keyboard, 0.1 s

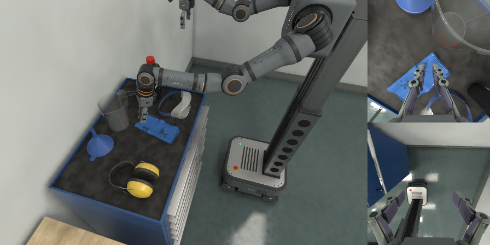R 10 649 1280, 0 100 0, 29 0 96, 106. L -187 762 660, -21 98 -8, -38 -1 93, 18. Camera 1789, 0 77 64, 100 0 0

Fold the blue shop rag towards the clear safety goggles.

L> d14 f1 s6 i1 q4 l1 z10
